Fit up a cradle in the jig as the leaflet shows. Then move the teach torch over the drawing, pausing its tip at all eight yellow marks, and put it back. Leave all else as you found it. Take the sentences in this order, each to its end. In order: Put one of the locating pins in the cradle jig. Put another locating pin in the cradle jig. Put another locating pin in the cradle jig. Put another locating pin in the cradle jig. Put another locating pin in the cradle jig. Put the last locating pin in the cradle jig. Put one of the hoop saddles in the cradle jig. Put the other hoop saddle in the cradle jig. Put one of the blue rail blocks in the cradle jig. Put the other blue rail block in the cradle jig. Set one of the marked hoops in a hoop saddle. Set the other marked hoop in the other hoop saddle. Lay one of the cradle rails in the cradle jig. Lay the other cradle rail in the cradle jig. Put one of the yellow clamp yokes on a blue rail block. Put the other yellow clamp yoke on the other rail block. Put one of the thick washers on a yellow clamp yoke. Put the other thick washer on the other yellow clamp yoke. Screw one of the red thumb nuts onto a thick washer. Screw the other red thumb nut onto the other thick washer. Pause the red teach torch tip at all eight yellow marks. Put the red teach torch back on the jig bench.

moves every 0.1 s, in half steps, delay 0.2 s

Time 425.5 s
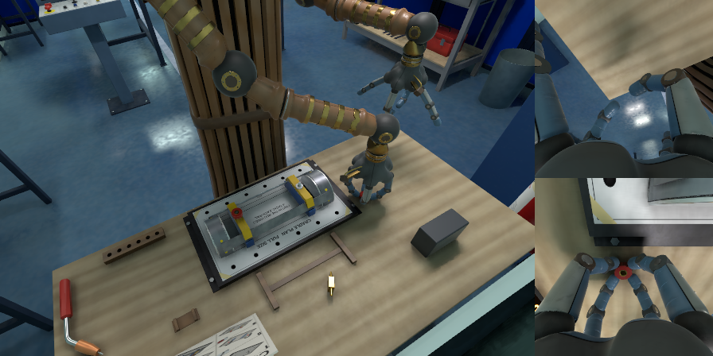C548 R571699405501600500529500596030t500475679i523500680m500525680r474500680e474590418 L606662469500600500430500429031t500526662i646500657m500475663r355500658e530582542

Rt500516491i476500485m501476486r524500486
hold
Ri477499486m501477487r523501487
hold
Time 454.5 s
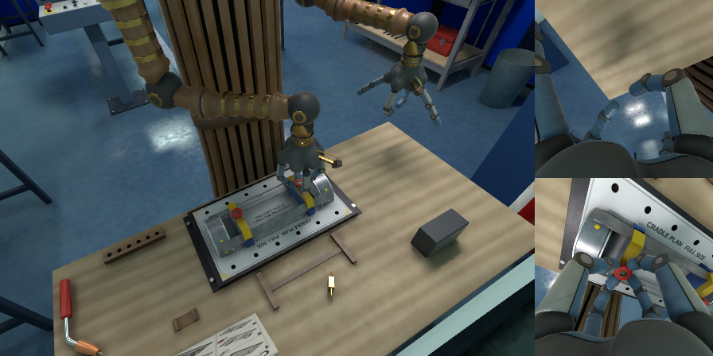C548 R515677402498600501401498489027t500476677i522500677m499523677r475499677e419611439 L606662470500600500430500429031t500526662i646500657m500475663r355500658e531582541

Rm500484491r518502491
Rt500509496i487501493m500487493r515502493
Rt500503499i495500498m500495498r506501498
Rt500499500i501500500m500501500r500500499
R498498500t500499500i501500500m500501500r499500500
Rt500498499i502500499m500501499r499500499
Rt500498500i502500500m500502500r498500500
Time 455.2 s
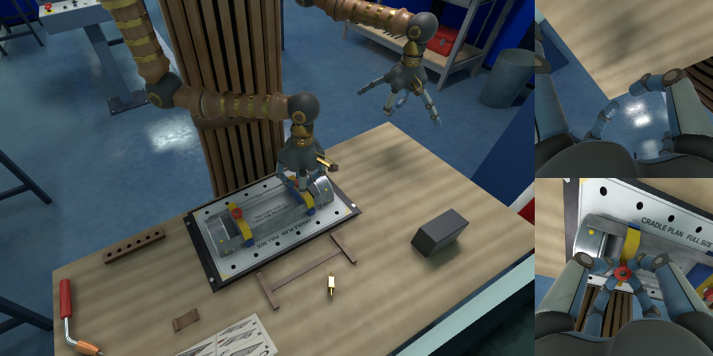C548 R515677402498600501400498498031t500474678i523500677m499525678r473498678e419611439 L606662470500600500430500429031t500526662i646500657m500475663r355500658e531582541

Rt500497500i503500500m500503500
Rt500498500i502500500m500502500r498500500
Ri503500500m500502500
Rt500498501i504500502m500503501r499501501
R498500500500496500500t500497501i505500502m501504501r498501501
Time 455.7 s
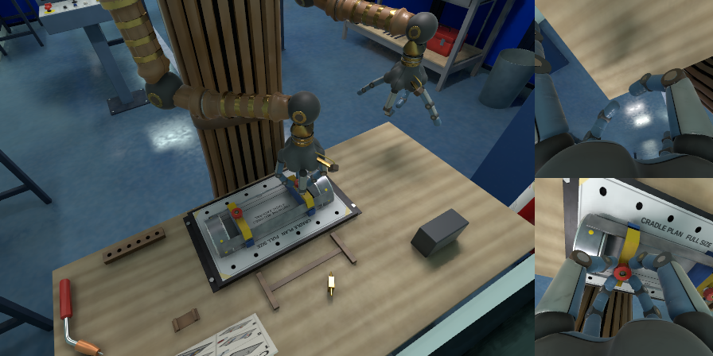C548 R515677402498600501400498498037t500471677i527500677m499528677r470498677e419611439 L606662470500600500430500429031t500526662i646500657m500475663r355500658e531582541

R498500500500464500500m501503501r498501501
R498500501500428500500
R498498501500410498500m500501501
R498498501500406498500i501500500
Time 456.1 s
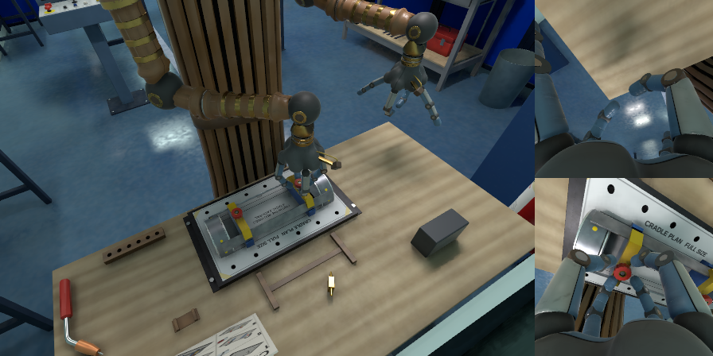C548 R515677402498600500405498470043t500468678i531500678m500531678r469500679e419611439 L606662470500600500430500429031t500526662i646500657m500475663r355500658e531582541

R498500501500406500500
R498500500500406500500
R498498500500406500500
R498498500500406500500
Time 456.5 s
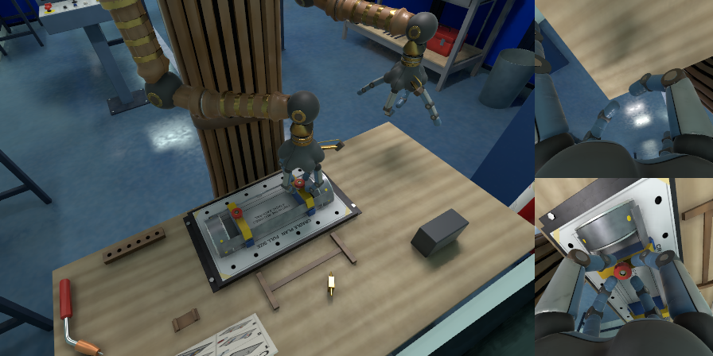C548 R515677402498600499441499419044t500468678i532500679m500532679r468500679e419611439 L606662470500600500430500429031t500526662i646500657m500475663r355500658e531582541

R498500500500408500500
R498500501500408500500
R498498501500408500500
R498498501500410500500
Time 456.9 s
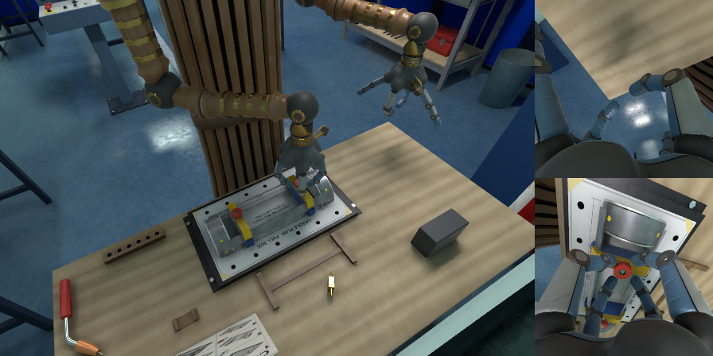C548 R515677402499600499519499402044t500468678i532500679m500532679r468500679e418611440 L606662470500600500430500429031t500526662i646500657m500475663r355500658e531582541

R498500500500412500500
R498500500500412500500
R498498501500410500500
R498498501500410500500
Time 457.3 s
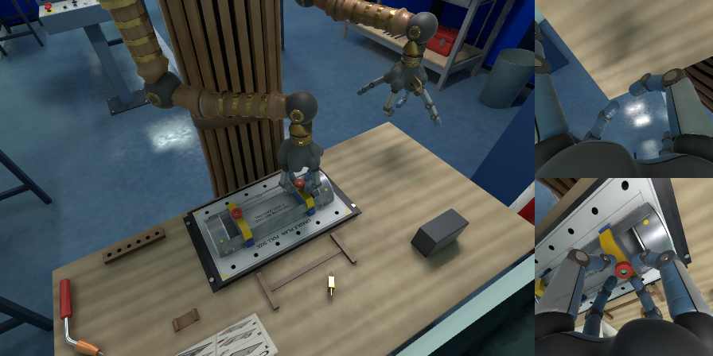C548 R515677402500600499572499430044t500468678i532500679m500532679r468500679e418611440 L606662470500600500430500429031t500526662i646500657m500475663r355500658e531582541

R498500500500410500500
R498500500500408500500
R498500501500406500500
R498500501500406500500
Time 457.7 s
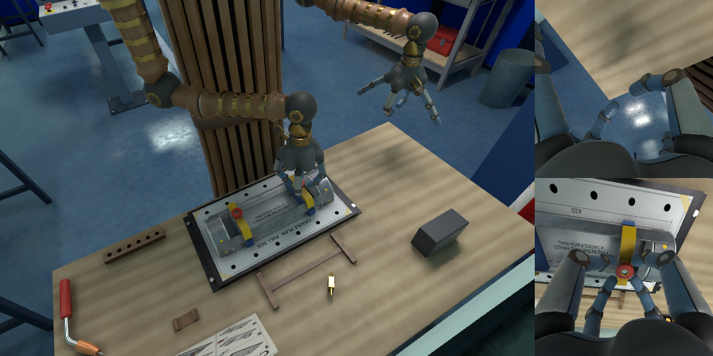C548 R515677402501600499600499502044t500468678i532500679m500532679r468500679e418611440 L606662470500600500430500429031t500526662i646500657m500475663r355500658e531582541

R498500501500408500500
R498498500500408500500
R496498499500406500500
R498500500500406500500
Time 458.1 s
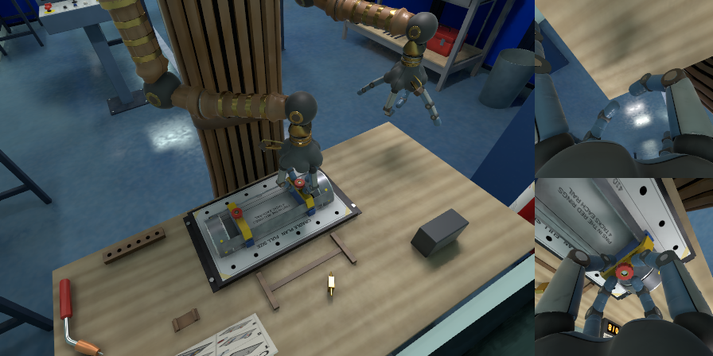C548 R515677402501600501573499568044t500468678i532500679m500532679r468500679e418611439 L606662470500600500430500429031t500526662i646500657m500475663r355500658e531582541

R498500500500408500500
R498498500500408500500
R498498501500406500500
R498500501500406500500
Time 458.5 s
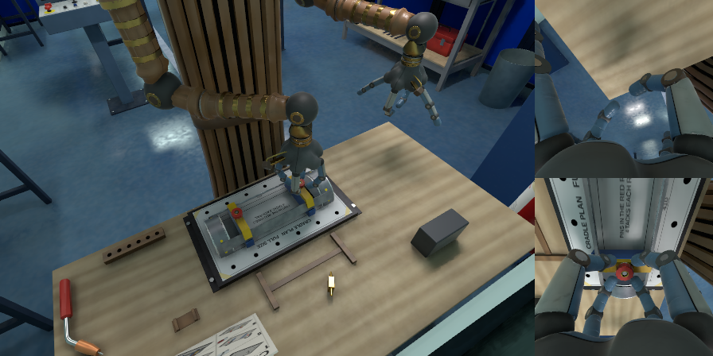C548 R515677402500600502509498600044t500468678i532500679m500532679r468500679e418611439 L606662470500600500430500429031t500526662i646500657m500475663r355500658e531582541

R498500500500406498500
R498500500500408498500
R498500501500436500500
R498498501500474500500
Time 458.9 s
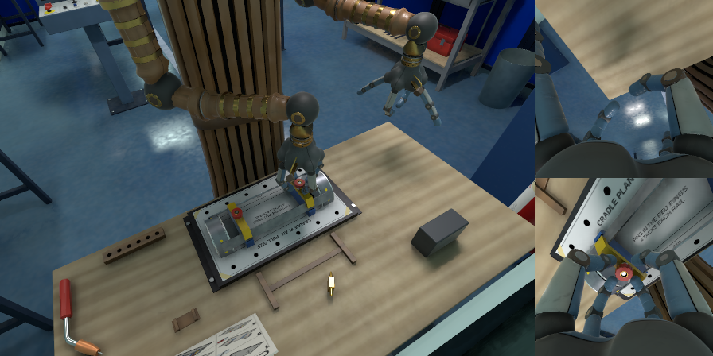C548 R515677402500600502441498581044t500468678i532500679m500532679r468500679e418611438 L606662470500600500430500429031t500526662i646500657m500475663r355500658e531582541

hold
hold
Rt500500501m500498500r500500501
Rt500505501i494500501m500495500r506500501
Rt500510500i490500500m500495500r510500500
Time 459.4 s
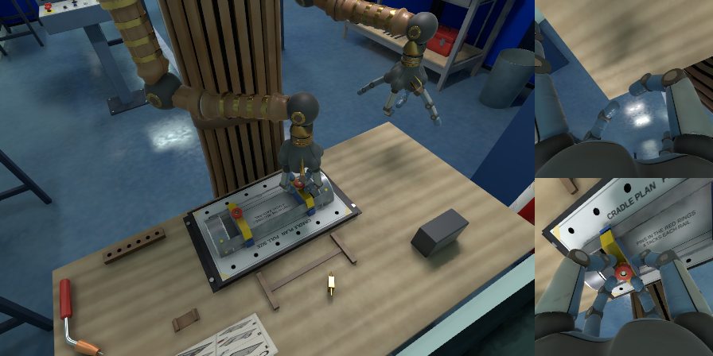C548 R515677402499600502432498573044t500468678i532500679m500532679r468500679e419611438 L606662470500600500430500429031t500526662i646500657m500475663r355500658e531582541

Rt500506500i495500500m500494500r507500499
Rt500505499i494500499m500494499r502500499
Rt500502499i497500499m500497499r505500498
Rt500508496i489500495m500490495r514500494
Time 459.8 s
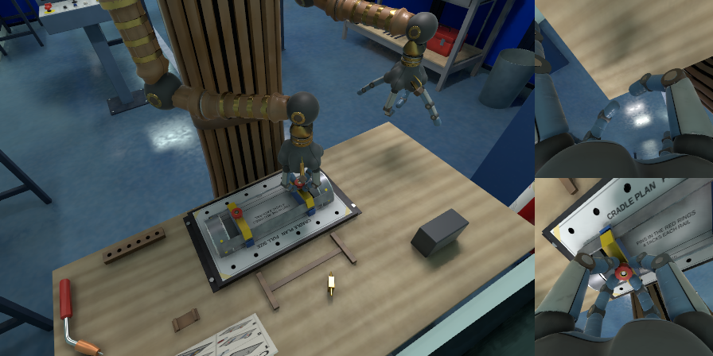C548 R515677402499600502432498573031t500475679i525500679m500526679r474500680e419611438 L606662470500600500430500429031t500526662i646500657m500475663r355500658e531582541

Rt500511494i485500492m500485492r519500491
hold
hold
hold
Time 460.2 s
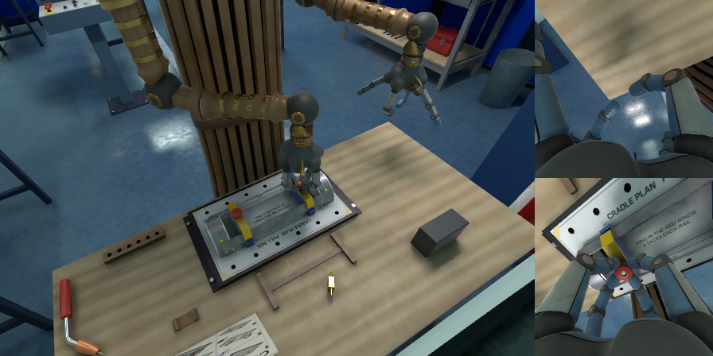C548 R515677402499600502432498573028t500477678i523500678m500525678r475500679e419611438 L606662470500600500430500429031t500526662i646500657m500475663r355500658e531582541

R496498499500528500500
R496498499500568500500
R496498499498590500500t500511494i484501491m499484491r519499490
R496498499500596500500t500512494i482501490m499482490r521499489
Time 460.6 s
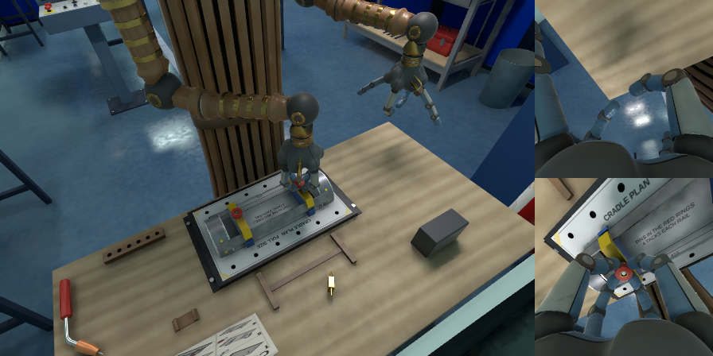C548 R515677402500600502445498583028t500477678i523499678m501525678r475500679e418611438 L606662470500600500430500429031t500526662i646500657m500475663r355500658e531582541

R499498498500596500500t500514493i480501489m498480489r523499487
R499498498500594500500
R499498498500594500500
R499498498500594500500r522498488
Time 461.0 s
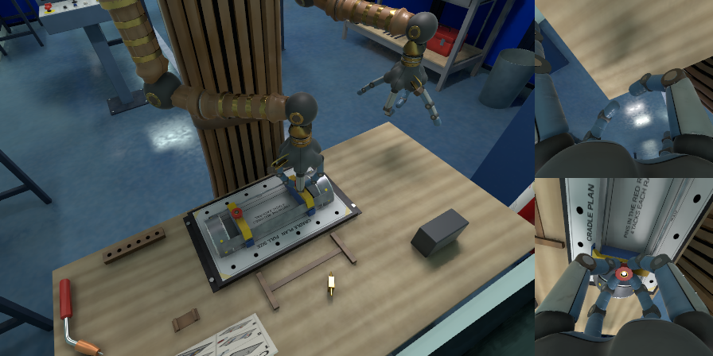C548 R515677402501600501514498599027t500478678i523499678m501525678r476501679e418611439 L606662470500600500430500429031t500526662i646500657m500475663r355500658e531582541

R499498498500594500500
R499498498500594500500
R499498496500594500500
R499498496500594500500
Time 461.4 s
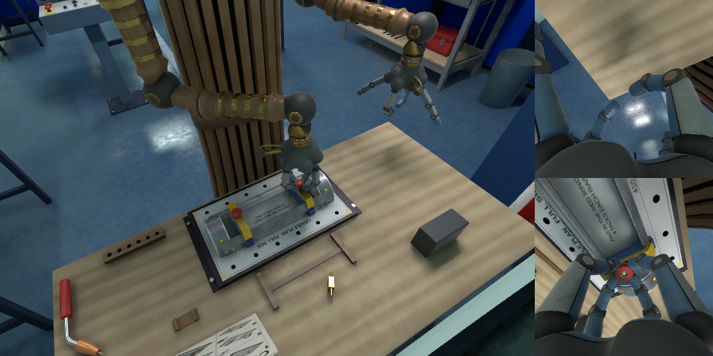C548 R515677402502600501582498557027t500478678i523499678m501525678r476501679e417611440 L606662470500600500430500429031t500526662i646500657m500475663r355500658e531582541

R499498496500592500500
R499498496500592500500
R499498496498592500500i479502488m496480489r521497488
R499498496498592500500
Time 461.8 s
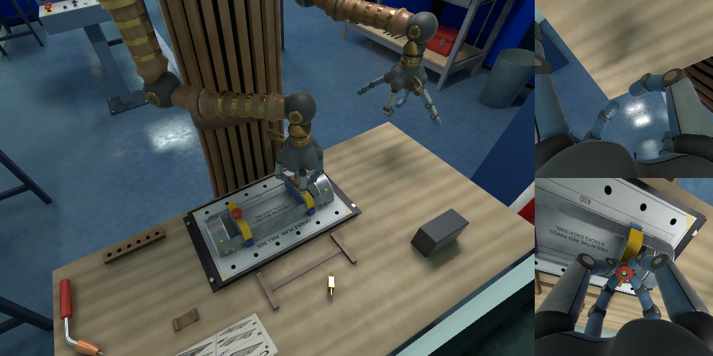C548 R515677402501600500599499490027t500478678i523499678m501524678r477501679e417611440 L606662470500600500430500429031t500526662i646500657m500475663r355500658e531582541

R499498494500594500500
R499498494500592500500
R497498495498590500500
R497498495498590500500
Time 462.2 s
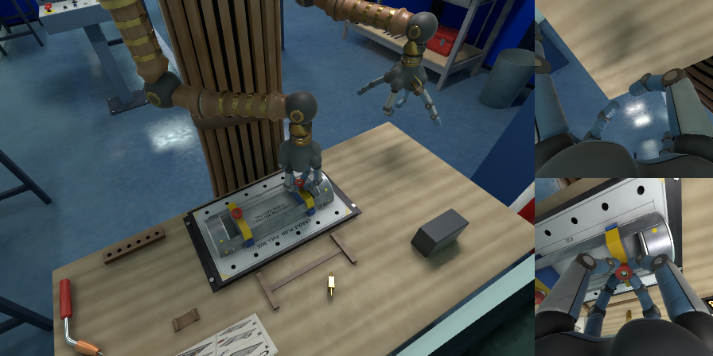C548 R515677402500600499569499427027t500477678i523499678m501524678r477500679e418611440 L606662470500600500430500429031t500526662i646500657m500475663r355500658e531582541

R497498495500592498500
R497498493500592498500
R497498493498594500500
R497498495498594501500
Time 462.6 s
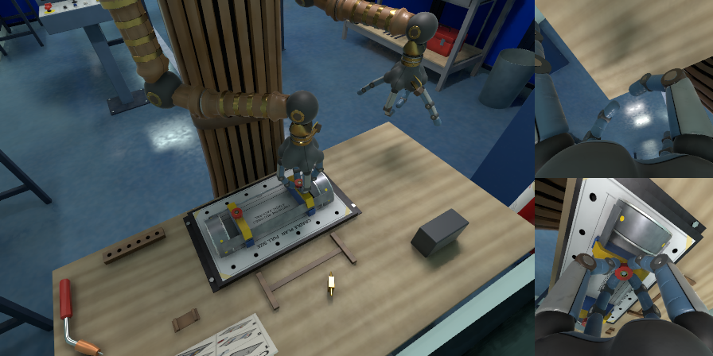C548 R515677402500600499505499400027t500477678i523499678m501524678r476499679e418611440 L606662470500600500430500429031t500526662i646500657m500475663r355500658e531582541

R497498495500594500500m496482490r521498488
R497498495500594500500
R495498497498594500500
R495498497498594500500
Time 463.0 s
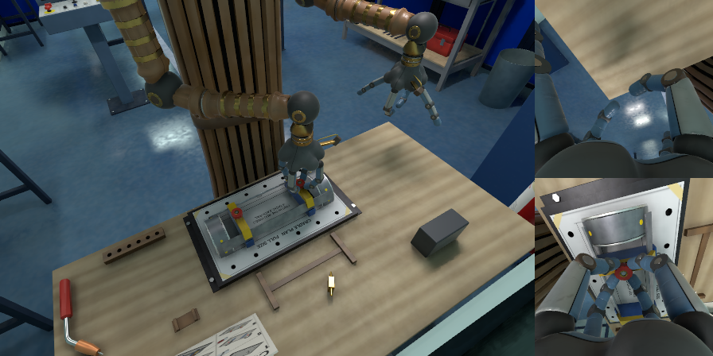C548 R516677402499600500438499422027t500477679i523499678m500524678r476499679e419611439 L606662470500600500430500429031t500526662i646500657m500475663r355500658e531582541

R495498497500596500500
R494498499500596500500
R496498499500572500500
R496498499500534502500
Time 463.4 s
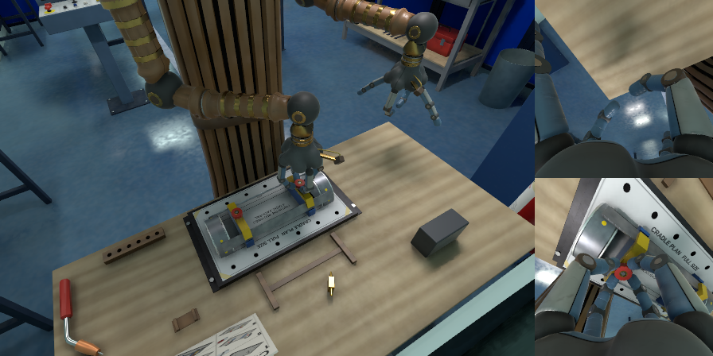C548 R516677402499600501403499475027t500477679i522500678m499524678r476498679e419611439 L606662470500600500430500429031t500526662i646500657m500475663r355500658e531582541

hold
Rt500515492i481501489m499482490r523499488
hold
Rt500508496i490500495m499491495r512500494
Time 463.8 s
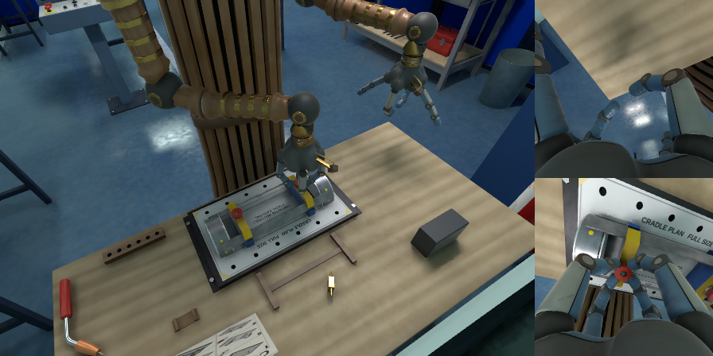C548 R515677402498600501400498499029t500476679i523499678m499525678r475499679e419611439 L606662470500600500430500429031t500526662i646500657m500475663r355500658e531582541

Rt500499500i499500500m499500500r501500500
Ri501500500m500501500r499500500
R496498499t500499500i501500500m500501500r499500500
Rt500499499i502500499m500502499r499500499
Rt500498499i503500499m500503499r498500499
Rt500494499i507501500m500506500r494501499
Rt500494500m501505501r494502500
Rr497501500
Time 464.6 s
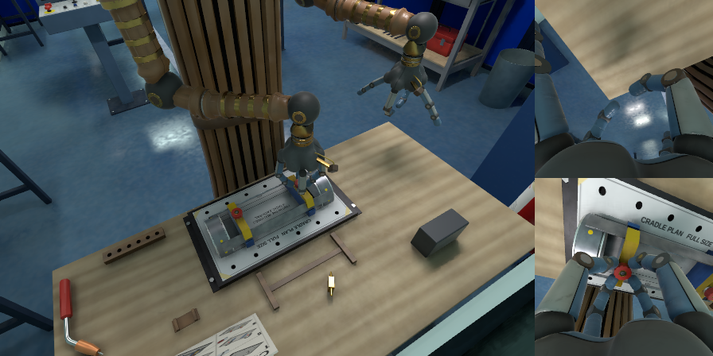C548 R515677402498600501400498499034t500473678i525499678m499527677r472498679e419611439 L606662470500600500430500429031t500526662i646500657m500475663r355500658e531582541

Rt500499501i502500501m501502501r499501500
hold
hold
R498500500500478498500
R498500500500440498500
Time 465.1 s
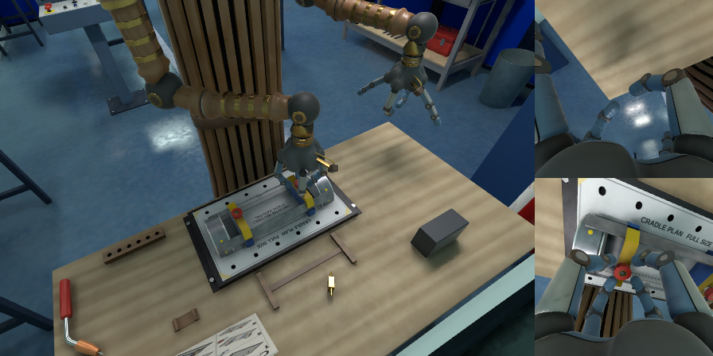C548 R515677402498600501400498499044t500468679i532500679m500532679r467500679e419611439 L606662470500600500430500429031t500526662i646500657m500475663r355500658e531582541

R498498501500414500500
R500498502500406500500
R500498500500406500500
R498500500500406500500
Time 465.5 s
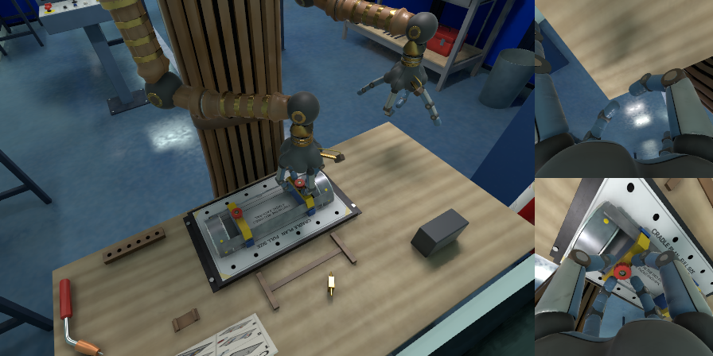C548 R515677402498600500412499452044t500468679i532500679m500532679r467500679e419611439 L606662470500600500430500429031t500526662i646500657m500475663r355500658e531582541

R496500499500406500500
R496500501500406500500
R498500501500406500500
R498500501500408500500
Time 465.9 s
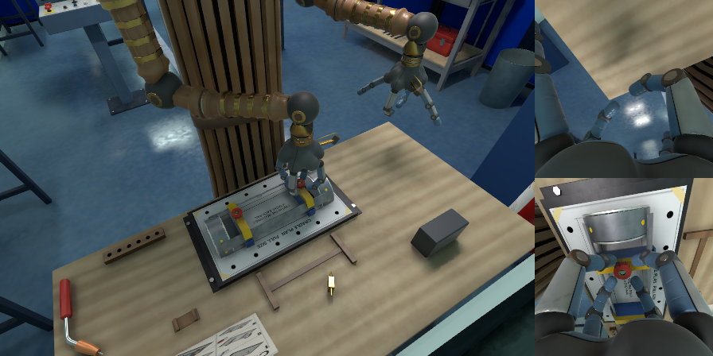C548 R515677402499600499476499403044t500468679i532500679m500532679r467500679e418611440 L606662470500600500430500429031t500526662i646500657m500475663r355500658e531582541

R498498500500410500500
R498498500500410500500
R498500500500410500500
R498500500500410500500
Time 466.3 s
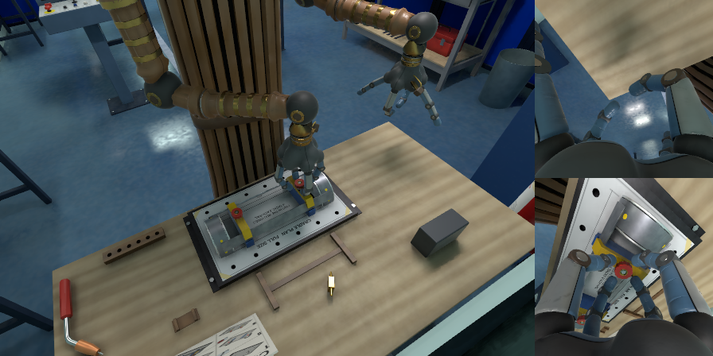C548 R515677402500600498537499407044t500468679i532500679m500532679r467500679e418611440 L606662470500600500430500429031t500526662i646500657m500475663r355500658e531582541

R498498501500410500500
R498498501500412500500
R498500501500412500500
R498500500500408500500
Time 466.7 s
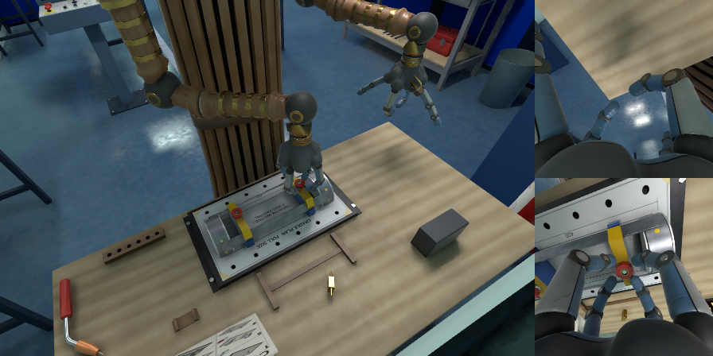C548 R515677402501600499592499461044t500468679i532500679m500532679r467500679e418611440 L606662470500600500430500429031t500526662i646500657m500475663r355500658e531582541

R498500500500406500500
R498498500500406500500
R498498500500408500500
R498498500500408500500
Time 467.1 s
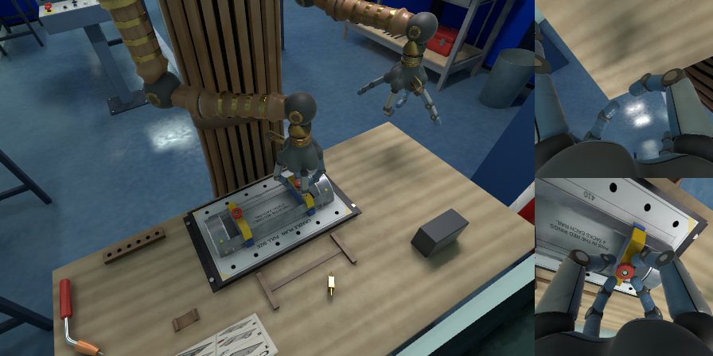C548 R515677402501600500595499531044t500468679i532500679m500532679r467500679e418611440 L606662470500600500430500429031t500526662i646500657m500475663r355500658e531582541

R496500501500406500500
R496500501500406500500
R498500500500406500500
R500500500500406500500
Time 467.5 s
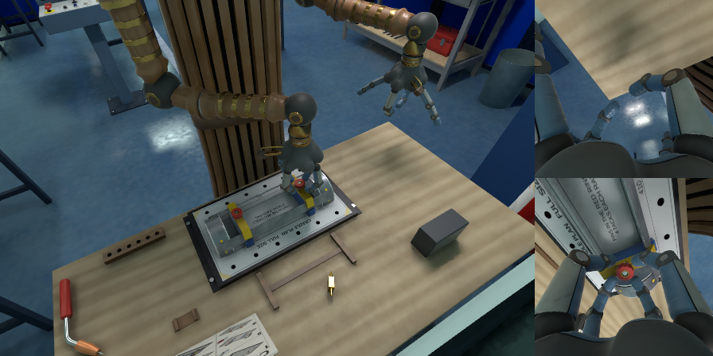C548 R515677402501600501550498586044t500468679i532500679m500532679r467500679e418611439 L606662470500600500430500429031t500526662i646500657m500475663r355500658e531582541

R498500500500408500500
R498498500500408500500
R498498501500406500500
R498500501500406500500
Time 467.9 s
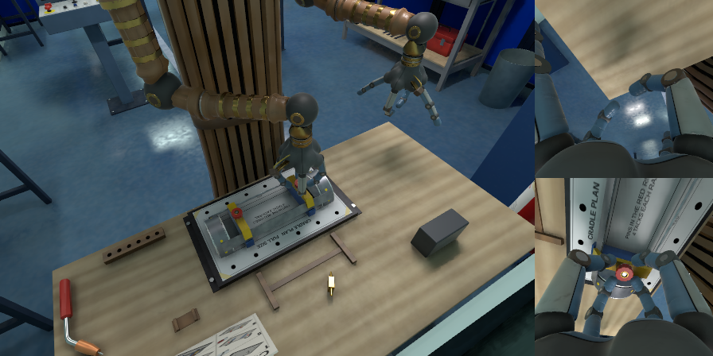C548 R515677401500600502489498599044t500468679i532500679m500532679r467500679e418611439 L606662470500600500430500429031t500526662i646500657m500475663r355500658e531582541

R498500500500422498500
R498500500500460498500
R496500501500490500500
hold
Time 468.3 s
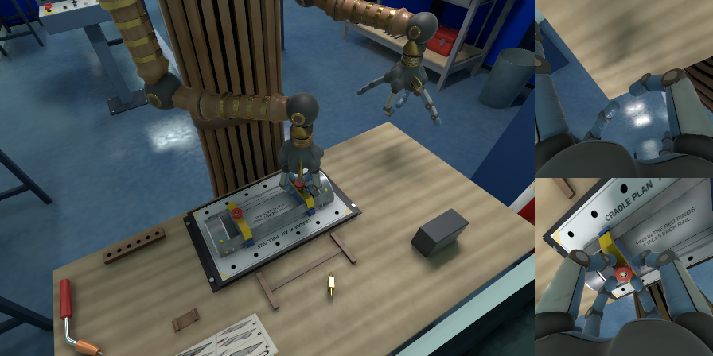C548 R515677402500600502432498573044t500468679i532500679m500532679r467500679e418611438 L606662470500600500430500429031t500526662i646500657m500475663r355500658e531582541

hold
Rt500505500i495500500m500496500r504500500
R500498500t500506500i490500500m500490500r510500500
Rt500506500i495500500m500495500r510500500
Rt500506500i494500500m500494500r505500500
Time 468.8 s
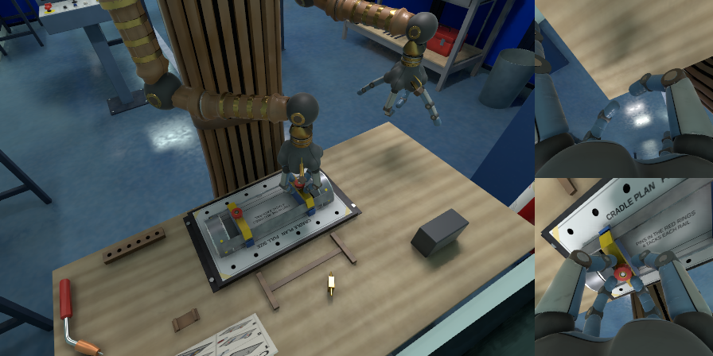C548 R515677402499600502432498573037t500472679i528500679m500528679r471500679e419611438 L606662470500600500430500429031t500526662i646500657m500475663r355500658e531582541

Rt500502499i497500498m500497498r503500498
Rt500505496i491500495m500490495r510500494
Rt500509494i486500492m500484491r516500491
hold
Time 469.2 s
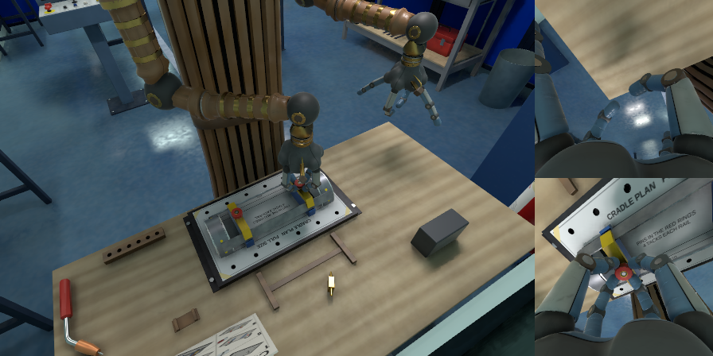C548 R515677402499600502432498573030t500476678i523500678m500525679r474500679e419611438 L606662470500600500430500429031t500526662i646500657m500475663r355500658e531582541

Rt500510495i485500492m499484491r518500491
Rt500511494i483500491m499482490r520500490
R498496500498514500500t500512494i481501490m499480489r522500488
R498496500500552500500
R498496500500582500500t500510495i485501492m499483491r518500490
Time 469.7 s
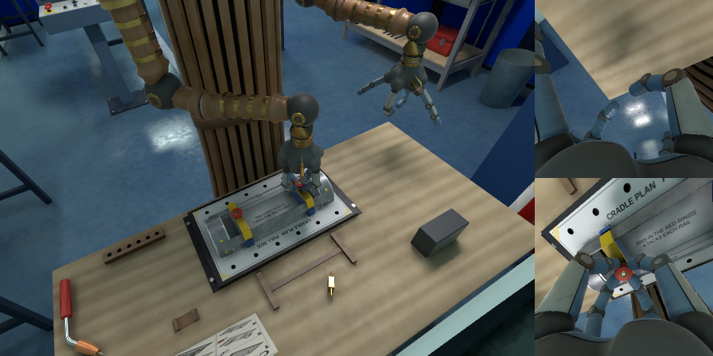C548 R515677402499600501435498576028t500477677i522500677m500524678r475500678e418611438 L606662470500600500430500429031t500526662i646500657m500475663r355500658e531582541

R498496500500592500500t500508496i487500494m499485493r516500492
R498496500500594500500t500510495i484500492m499482491r519500490
R499496498500596500500t500512494i482500490m499479489r521500489
R499498498498596500500
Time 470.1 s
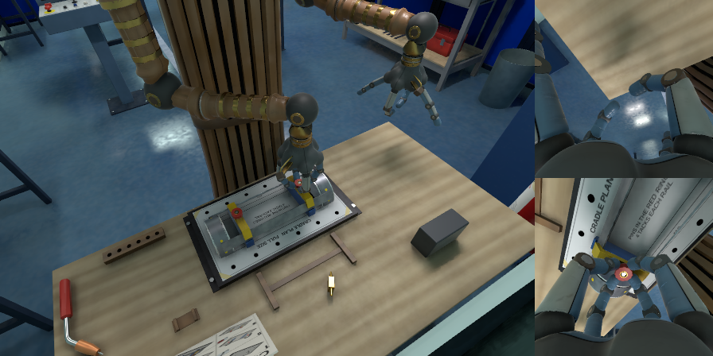C548 R515677402500600502497498600028t500477677i522500678m500524678r475500678e418611439 L606662470500600500430500429031t500526662i646500657m500475663r355500658e531582541

R499498498498594500500t500511494i481500489
R499496498500594500500m498479488r521499489
R499498498500594500500
R499498498500594500500
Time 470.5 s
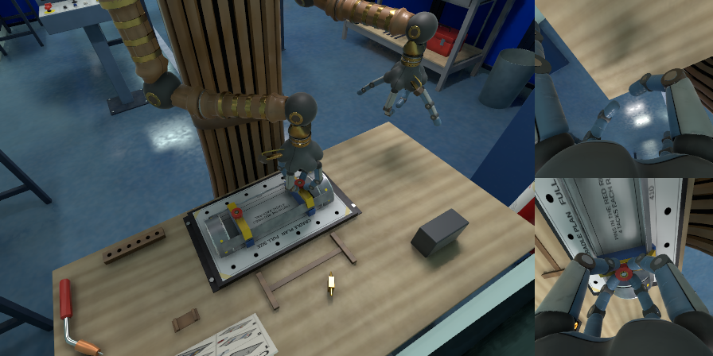C548 R515678402501600501565499576027t500477677i522500678m501525678r475501678e418611440 L606662470500600500430500429031t500526662i646500657m500475663r355500658e531582541

R499498498498594500500
R499498496498594500500
R499498496500594500500
R499498496500594500500
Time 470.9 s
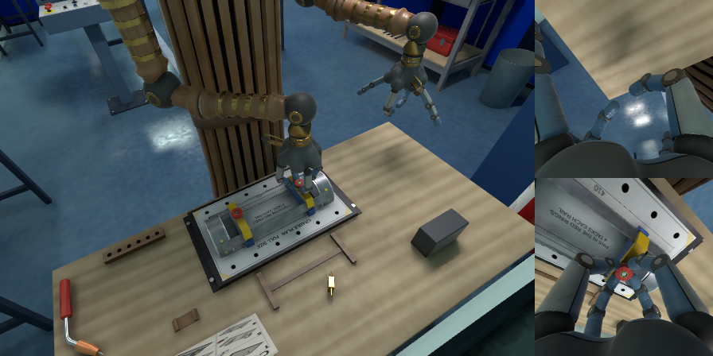C548 R515678402501600500599499514027t500477677i523500678m501524678r476500678e417611440 L606662470500600500430500429031t500526662i646500657m500475663r355500658e531582541

R497498495498594500500
R497498495498594500500
R497498495500592500500i480501489m496480489r519500490
R497498495500592500500
